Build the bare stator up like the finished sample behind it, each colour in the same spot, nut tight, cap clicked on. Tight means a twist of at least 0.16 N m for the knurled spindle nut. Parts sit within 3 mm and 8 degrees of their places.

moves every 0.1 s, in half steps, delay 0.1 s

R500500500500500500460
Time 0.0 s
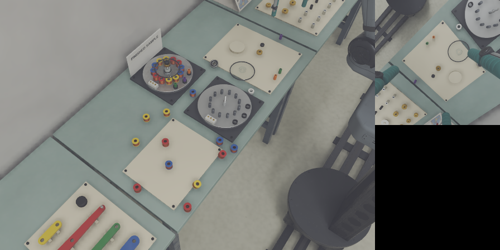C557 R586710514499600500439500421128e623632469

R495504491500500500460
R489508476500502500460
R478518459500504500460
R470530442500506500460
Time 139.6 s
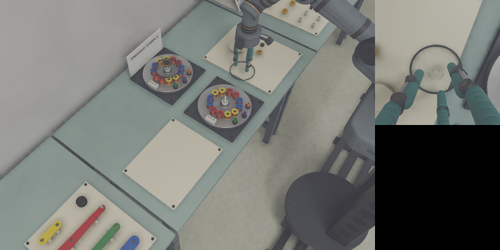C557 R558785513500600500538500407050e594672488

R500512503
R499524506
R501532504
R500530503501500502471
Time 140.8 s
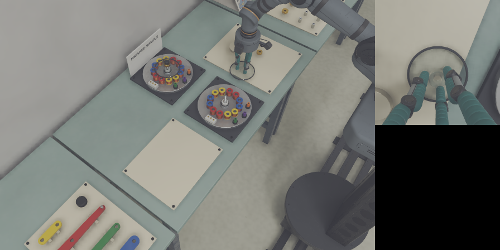C557 R558791514500600500538500407030e592677489

R485458468
R475448446
R466444430
R461444418
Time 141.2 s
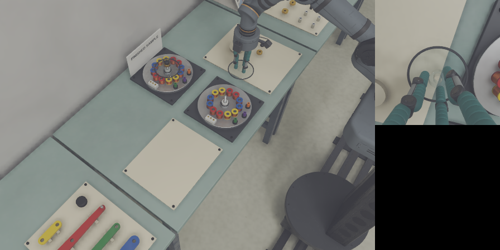C557 R554781505499600501538501407030e592669484

R459448412
R458454408499500498500
R457460406
R456470405e479488440
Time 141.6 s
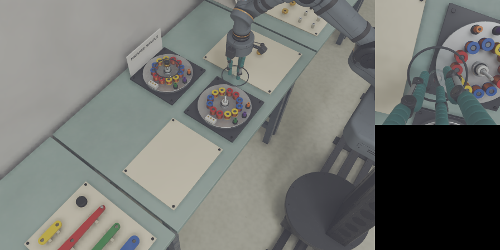C557 R545770485500600500538500407030e588661470

R456482408e478496443
R465498423e477504454
R473512443500500500500e478512466
R483518465
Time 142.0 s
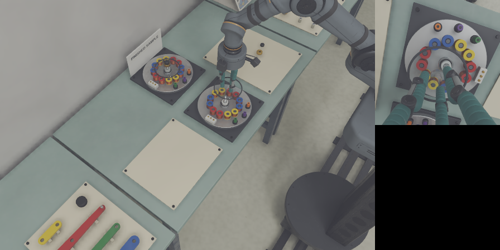C557 R536767467500600500538500407030e583659458

R492514483
R496506495
hold
R500500500
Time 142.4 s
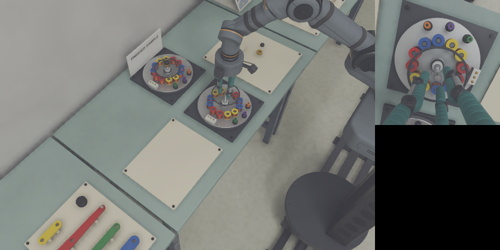C557 R535770463500600500538500407030e581661455

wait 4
R501500502
hold
hold
hold
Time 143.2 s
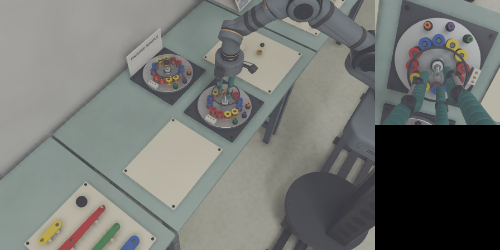C557 R535770464500600500538500407030e581661455

R500508500
R500518500
R500534500
R500544500
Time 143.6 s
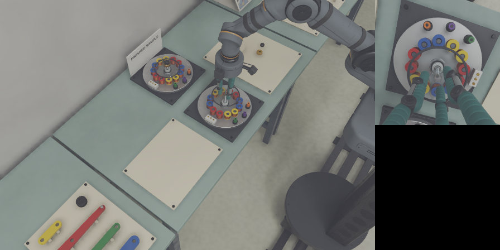C557 R535773464500600500538500407030e580663455

R500540500
R500530500
R500520500
R500514500500500500515
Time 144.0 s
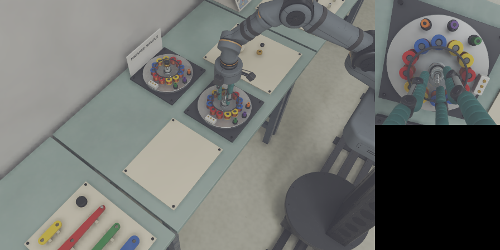C557 R535781464501600500538500407030e577668456

R500508500500500500509
hold
hold
hold
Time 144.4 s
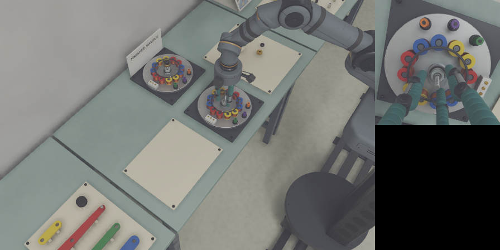C557 R535783464500600500538500407039e577669456

hold
R500488500
R500474500
R500458500
R504448505500498500507
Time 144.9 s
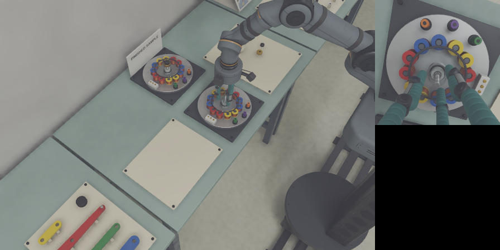C557 R535780464500600500538500407039e578667456

R518452529500492500500
R536466558500486500500
R549482581499480498500
R554498592499476498500
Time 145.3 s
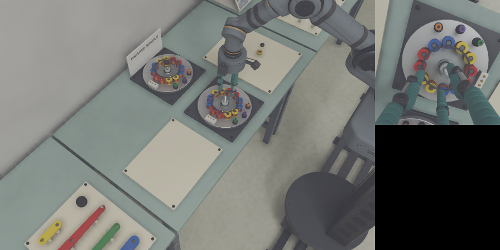C557 R539770470499600501543501410046e584660459

R556510594499474498500
R554516592500474500500
R554518592500476500500
R554520592500476500500
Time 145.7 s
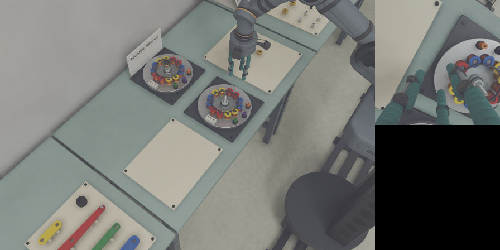C557 R551771490500600500560500420046e592660472

R554524592500474500500
R556526591500474500500
R554526592500476500500
R554528592502476499500
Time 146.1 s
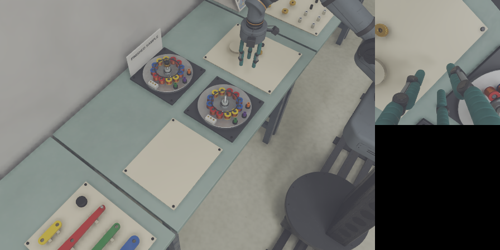C557 R563776511500600499574500433046e599664486

R553530590503474500500
R551530585501474502500
R543526571500476500500
R533522555500476500500
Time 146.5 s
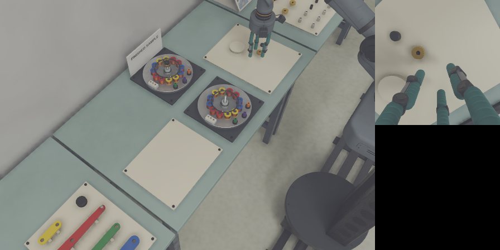C557 R575783531500600500586500449046e607672499

R520514535503480500500
R512508521503488500500
R505502509503494500500
hold
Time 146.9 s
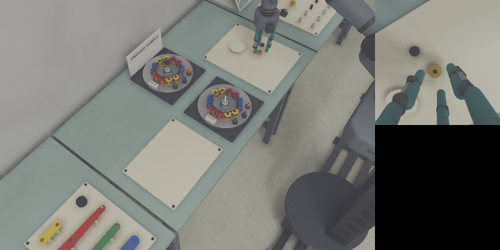C557 R580786539500600500592500461046e610677504

R497500500500500500500
hold
R500500500
R501502502
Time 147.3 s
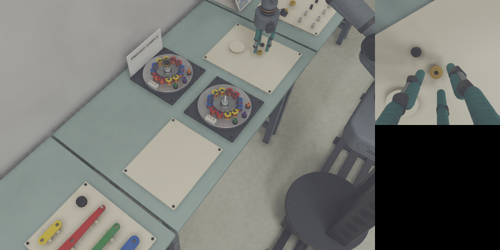C557 R580786540500600500593500462046e610677504

R502508503
R502518506
R501528504
R500532500500500500471
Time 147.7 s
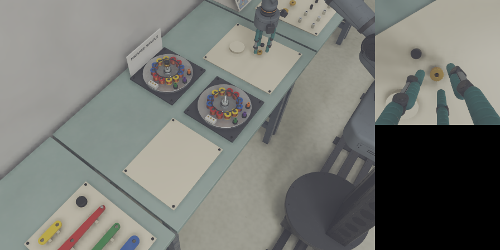C557 R580788540500600500593500462046e610679505

R500524500
R500510500
R500502500
hold
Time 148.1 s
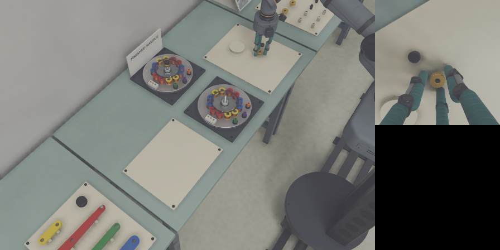C557 R580793541500600500593500462032e609682506

hold
R500490500
R498480497
R491476482500490500500
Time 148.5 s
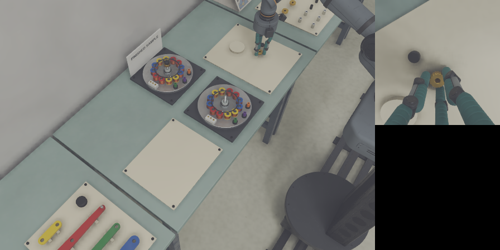C557 R580793541500600500592500462026e609682506

R479476463500478500500
R466472443500472500500
R456470428499468498500
R453470420499466498500
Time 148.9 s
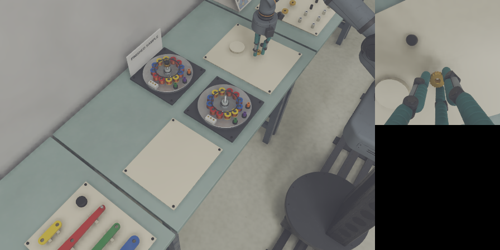C557 R576787533500600501597501475026e607675501

R452470416499466498500
R451470414499466498500
R449472415497466500500
R449474415498466501500
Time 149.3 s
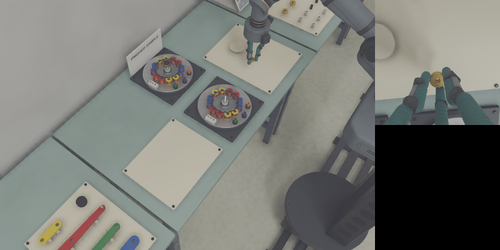C557 R565780515500600501600500501026e600667489

R452476416500468500500
R449476415500466500500
R448478414499466498500
R448482414499466498500e474498447
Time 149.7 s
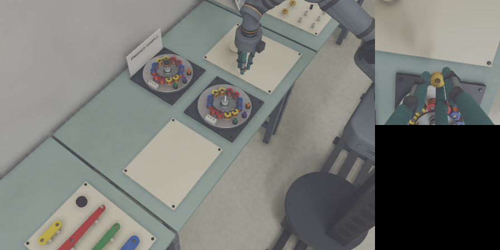C557 R554775496500600501596500527026e594663476

R449482415498466501500
R451486414498466501500
R450490417498468501500
R457496429500466500500
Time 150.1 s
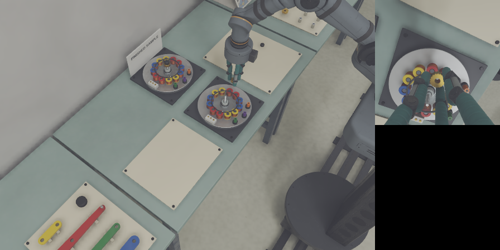C557 R543771477500600500586500551026e588662465

R468500446500468500500
R480504468498474501500
R489504483498482501500
R495502494500490500500
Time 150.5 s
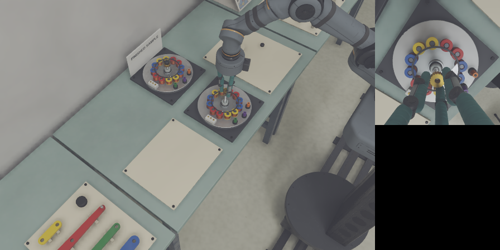C557 R535771464500600501572499569026e583663457

hold
hold
R500500500
hold
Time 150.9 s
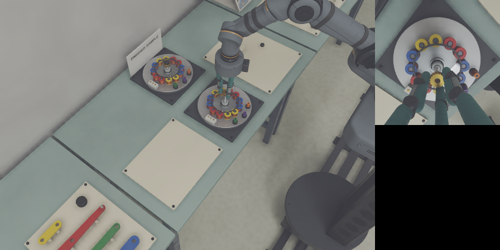C557 R535771464500600501569499573026e582664456

R500504500
R500510500
R500516500
R501520502
R501520502498500501500
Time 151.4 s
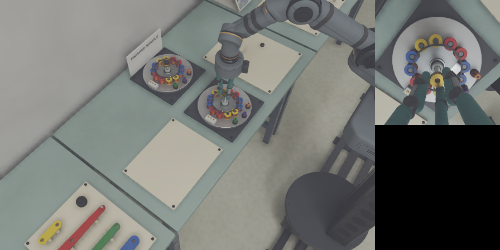C557 R535773463500600501569499573026e581665456

R500520500
R500516500
R500512500
hold
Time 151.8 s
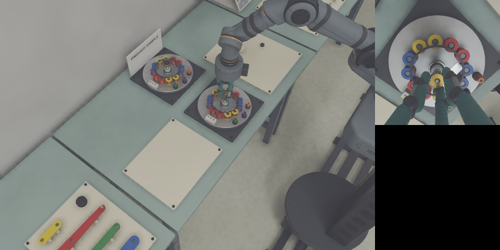C557 R535778464500600500569500573026e580668457

R500502500
hold
hold
R500502500500526500500
R500502500500556500500
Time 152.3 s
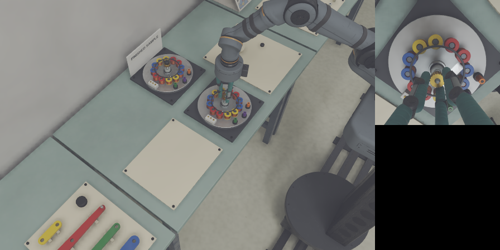C557 R535778464500600500569500573026e580668457

R500502500502582499500
R500502500502598499500
R500502500500604500500
R500502500500606500500
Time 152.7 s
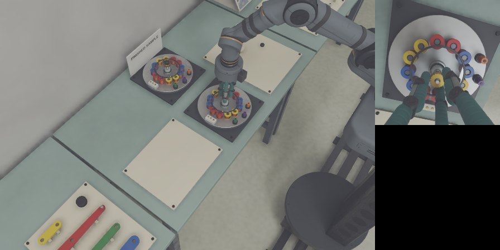C557 R535778464500600500597500524026e580667457

R500502500502606499500
R500502500502606499500
R500502500502606499500
R500502500502606499500
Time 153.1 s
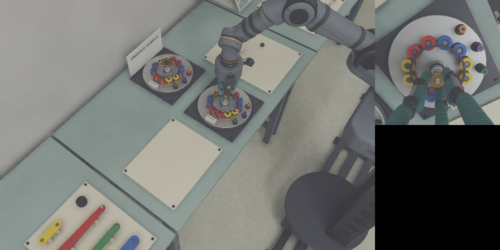C557 R535778464500600500584500446026e579667456

R500502500502606499500e502502499
R500502500502606499500
R500502500502606499500
R500502500502606499500
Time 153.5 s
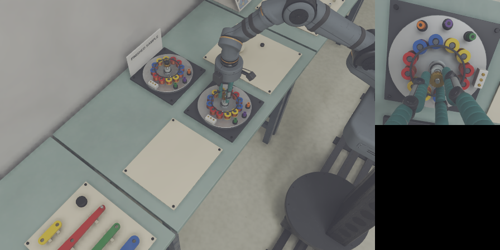C557 R535778464500600500519500402026e579667456

R500502500502606499500
R500502500502606499500
R502502499502606499500
R502502499502606499500
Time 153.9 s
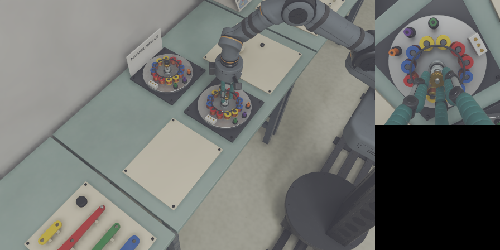C557 R535778464500600500442499419026e578666456

R502502499502606499500
R502502499502604499500
R502502499502606499500
R502502499502606499500
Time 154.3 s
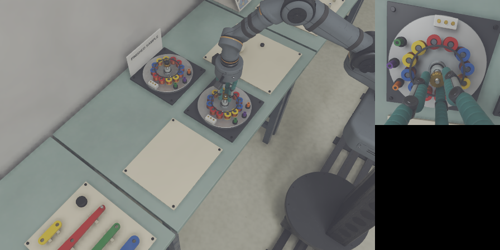C557 R535778464499600500401499485026e578665455

R502502499502606499500
R502502499502606499500
R502502499502606499500
R502502499502606499500e496504498
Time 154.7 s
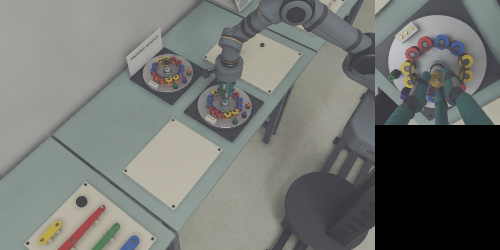C557 R535778464499600500421499562026e577664455

R502502499500606497500
R502502499502602499500
R502502499502580499500
R502502499499554498514
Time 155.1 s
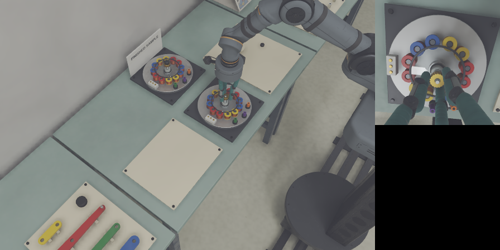C557 R535778464499600500489500599026e576664454

R502502499499530498509
R500502500502516499500
hold
R500498500500500500500
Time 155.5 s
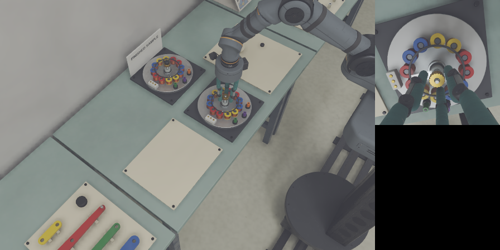C557 R535779464500600500517500598035e576664454

R500498500
hold
hold
hold
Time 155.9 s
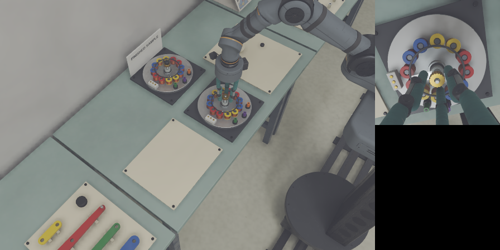C557 R535778464500600500517500598035e576664454

hold
R500500500500474500500
R500500500500446500500
R500500500500422500500
R498500501499406498500
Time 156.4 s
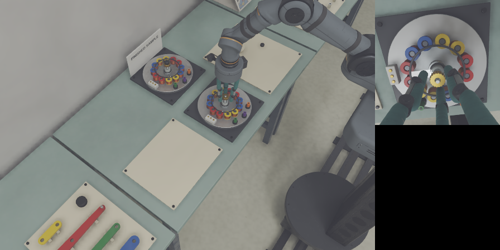C557 R535778463500600500497500600035e576664454

R500500500499398498500
R500502500498396501500
R501500502498396501500
R501500502500396500500
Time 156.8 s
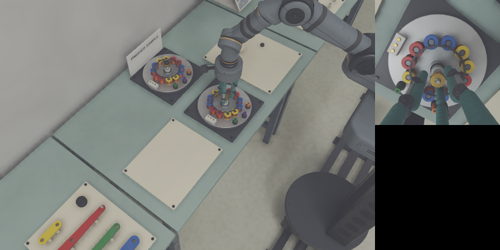C557 R535779464500600500430500571035e576665455

R500500500500396500500
R499500498499398498500
R500500500499398498500
R500502500497396500500
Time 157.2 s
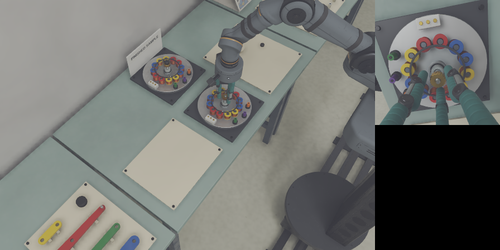C557 R535778464500600501400500500035e577665455

R500500500497396500500
R500500500498398501500
R500500500500398500500
R500500500500396500500
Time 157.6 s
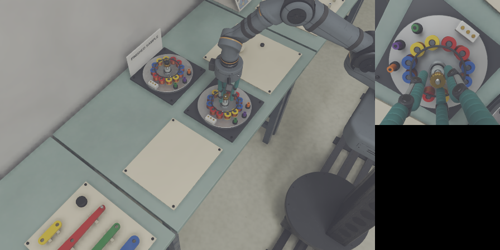C557 R535779463500600500430500429035e578666455

R497500500499396498500
R498500501499396498500e507510505
R501500502497396500500
R503500500498398501500
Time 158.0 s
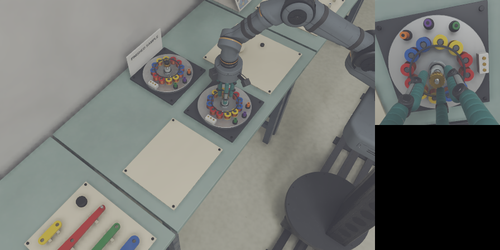C557 R534778463500600500501500400035e578667456

R500500500500398500500
R499500498500396500500
R500500500499396498500
R501500502499396498500
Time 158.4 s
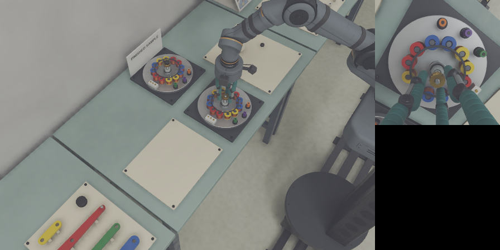C557 R535779463500600500572500431035e579667456

R500500500500396500500
R500500500500402500500
R500500500500422500500
R500500500500446500481
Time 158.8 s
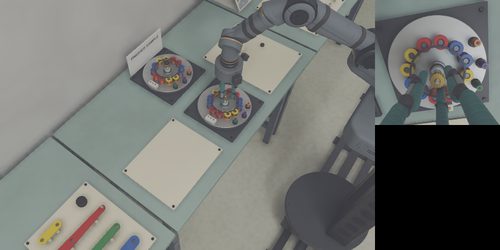C557 R535778464500600500600500501035e580668456

R500500500499470498500
R500500500499486498500
hold
hold
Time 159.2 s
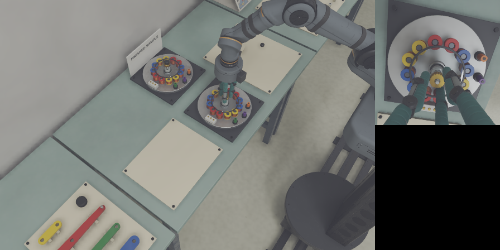C557 R535778464500600500596500529028e579668457

hold
hold
hold
R500500500501526502500
